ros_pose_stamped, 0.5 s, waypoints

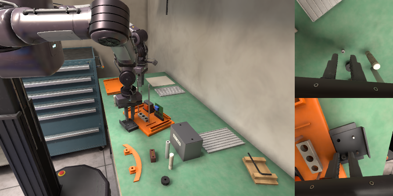R 411 -75 854, -1 0 -100, -97 -23 1, 17. L 511 246 886, 0 0 -100, -50 -87 0, 24. Base. Camera 373 -787 1329, 15 87 -46, 99 -17 0
right_pose: {position: {x: 0.4109, y: -0.0747, z: 0.8544}, orientation: {x: 0.785, y: -0.620, z: -0.002, w: 0.003}}
right_gripper: {position: 0.0166}
left_pose: {position: {x: 0.5107, y: 0.2461, z: 0.8862}, orientation: {x: -0.966, y: 0.258, z: 0.002, w: 0.000}}
left_gripper: {position: 0.0238}
base: {forward: 0.0000, left: 0.0000, turn_left: 0.000}

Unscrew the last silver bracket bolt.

right_pose: {position: {x: 0.4115, y: -0.0750, z: 0.8538}, orientation: {x: 0.303, y: -0.953, z: 0.001, w: 0.002}}
left_pose: {position: {x: 0.5109, y: 0.2459, z: 0.8861}, orientation: {x: -0.966, y: 0.258, z: 0.002, w: 0.000}}
base: {forward: -0.0001, left: 0.0000, turn_left: 0.000}
